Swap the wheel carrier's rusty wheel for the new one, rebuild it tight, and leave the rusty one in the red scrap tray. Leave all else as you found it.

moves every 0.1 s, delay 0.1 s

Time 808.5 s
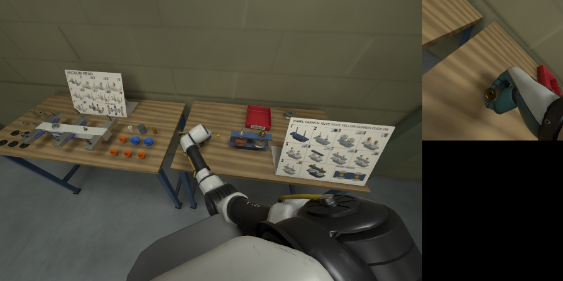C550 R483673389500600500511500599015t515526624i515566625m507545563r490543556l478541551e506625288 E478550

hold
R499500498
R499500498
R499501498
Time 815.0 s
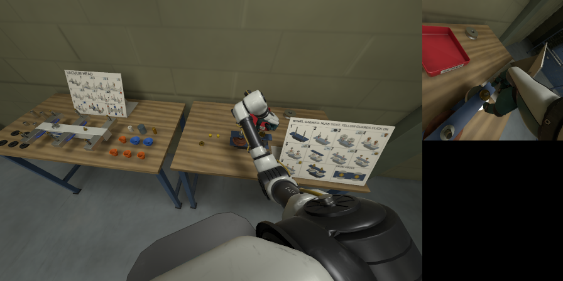C550 R565639383500600500597500525029t515517624i515577626m507543574r490540566l479539559e551622303 E478550

hold
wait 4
R499505499t500502500i500498500
R499512499t500506499i500493499m500500499r500500498l500500499
R500515498t500503500i500497500m499500500r499500500l501500500
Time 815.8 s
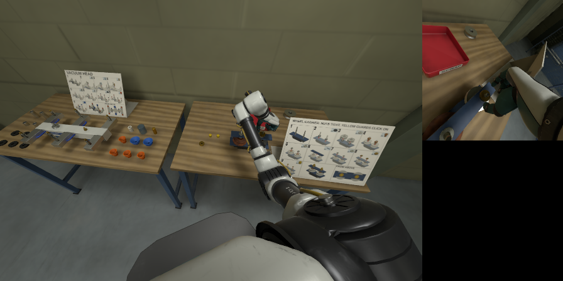C550 R565639383500600500597500524029t515517624i515577626m507543574r490540566l479539559e551622303 E478550

R500513498t500500501i500501500r500500501
R500510499t500498500i500502500r500500501l500500501
R499506499t500499500i500501500
hold
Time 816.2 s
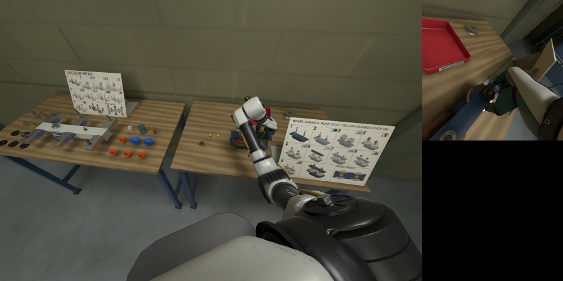C550 R565646383500600500597500524025t515519625i515575625m506543574r490540566l479539560e551623301 E478550

hold
hold
Rt500505500i500495500
hold
Rt500505500i500495500
